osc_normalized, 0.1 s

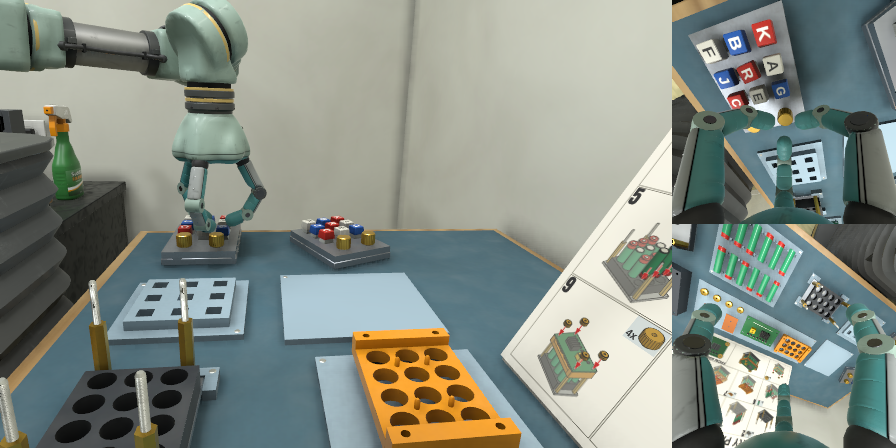R 419 -293 1076, 0 0 -100, 0 100 0, 142, tips 0 -82 147, 71 41 147, -71 41 147. L 385 154 848, 0 0 -100, 97 26 0, 26, tips 0 22 133, 18 -9 132, -18 -10 133. Camera 456 -429 1025, 15 95 -28, 99 -15 4

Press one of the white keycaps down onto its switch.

[0.000, 0.000, 0.000, 0.000, 0.000, 0.000, -1.00, 0.000, 0.000, 0.000, 0.000, 0.000, 0.000, 0.000, 0.000, 0.000, 0.000, 0.000, 0.000, 0.000, 0.000, 0.000, 0.62, 0.000, 0.000, 0.000, 0.000, 0.000, 0.000, 0.000, 0.000, 0.000]
